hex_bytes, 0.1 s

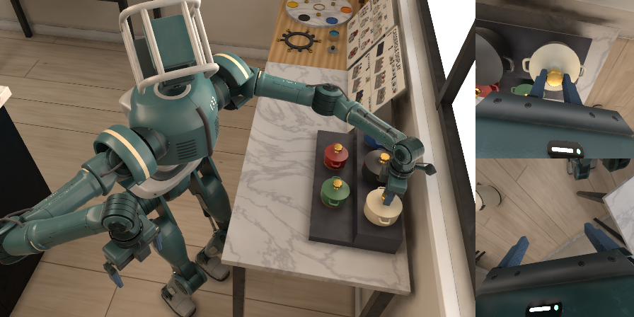R -224 891 459, 0 100 0, 63 0 78, 110. L 465 1031 754, 0 100 0, -27 0 -96, 31. Base. Camera 1216, 1 75 66, 100 -1 0

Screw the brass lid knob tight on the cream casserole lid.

8008008008008008000008008008007FB801870FFF800800800
